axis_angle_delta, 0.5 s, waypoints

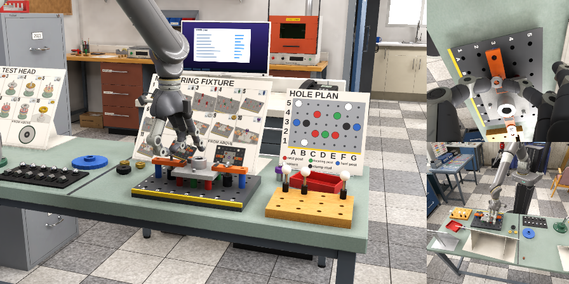R 635 102 75, -1 0 -100, 96 29 -1, 16, tips 0 -23 158, 30 101 173, 0 17 160, -30 105 172. Base. Camera -62 -912 440, 62 74 -26, 77 -64 1

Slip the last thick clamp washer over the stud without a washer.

position: 0.4 0.2 -0.2; rotation: 0.87 -0.49 -0.02 1.8; gripper: 0.1; thumb: 0.0 0.2 -0.1; index: 0.0 0.0 0.0; middle: 0.0 -0.6 -0.3; ring: 0.0 0.6 -0.4
base: 0.0 0.0 0.0
